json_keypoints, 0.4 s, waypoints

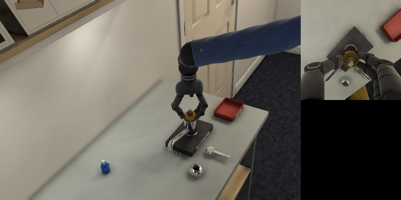R 862 -105 996, 0 1 -100, -31 -95 0, 39, tips 0 -34 176, 15 28 178, -15 28 178. Camera -96 406 1896, 75 -27 -60, -41 -91 -10
{"arm": {"points": [862.0, -105.7, 1115.7, 870.6, -77.3, 995.8, 852.4, -133.0, 995.6], "thumb": [0.0, -33.5, 176.5], "index": [15.2, 27.6, 177.8], "middle": [-15.2, 27.6, 177.8]}}

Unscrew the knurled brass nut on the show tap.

{"arm": {"points": [862.1, -106.0, 1117.1, 852.5, -86.5, 997.1, 870.9, -126.0, 997.1], "thumb": [0.0, -10.5, 169.1], "index": [15.2, 9.2, 172.6], "middle": [-15.2, 9.3, 171.9]}}
